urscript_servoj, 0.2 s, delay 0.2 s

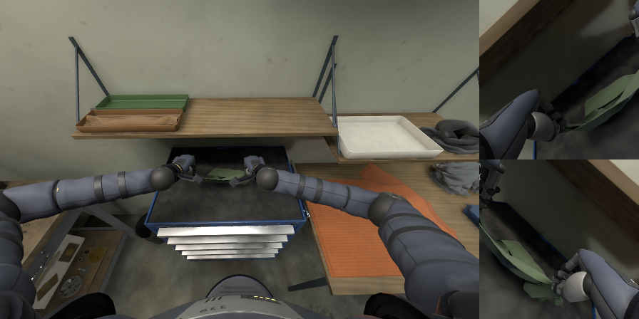R joints 51 31 -79 107 7 -66 70, 551 -37 1079, 26 6 -96, 94 22 26, 0, tips 15 38 125, 22 50 126, 3 48 126, -12 47 121, -27 49 109. L joints 65 56 -95 115 10 -53 83, 550 200 1089, 26 -3 -96, -96 12 -27, 0, tips 11 -41 124, 19 -48 125, 4 -50 126, -13 -47 121, -28 -49 109. Torso joints 936. Base. Head 0 49. Camera 128 0 1644, 66 0 -75, 0 -100 0
servoj([0.8832, 0.5389, -1.3770, 1.8637, 0.1238, -1.1498, 1.2278]) # right
rq_move(255) # right
set_thumb([0.015, 0.038, 0.125]) # right
set_index([0.022, 0.050, 0.126]) # right
set_middle([0.003, 0.048, 0.126]) # right
set_ring([-0.012, 0.047, 0.121]) # right
set_little([-0.027, 0.049, 0.109]) # right
servoj([1.1283, 0.9765, -1.6595, 2.0003, 0.1737, -0.9226, 1.4518]) # left
rq_move(255) # left
set_thumb([0.011, -0.041, 0.124]) # left
set_index([0.019, -0.048, 0.125]) # left
set_middle([0.004, -0.050, 0.126]) # left
set_ring([-0.013, -0.047, 0.121]) # left
set_little([-0.028, -0.049, 0.109]) # left
set_torso([0.936])
set_base([0.000, 0.000, 0.0000])
set_head([0.0010, 0.8488])

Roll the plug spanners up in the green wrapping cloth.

servoj([0.8720, 0.5251, -1.3508, 1.8425, 0.0126, -1.1402, 1.2754]) # right
set_thumb([0.018, 0.066, 0.113]) # right
set_index([0.019, 0.035, 0.118]) # right
set_middle([0.005, 0.040, 0.121]) # right
set_little([-0.027, 0.050, 0.109]) # right
servoj([1.1070, 0.9728, -1.6197, 1.9729, 0.0683, -0.9084, 1.5004]) # left
set_thumb([0.017, -0.067, 0.112]) # left
set_index([0.020, -0.034, 0.119]) # left
set_middle([0.005, -0.041, 0.122]) # left
set_ring([-0.013, -0.046, 0.121]) # left
set_base([0.000, 0.000, -0.0001])
set_head([0.0010, 0.8477])
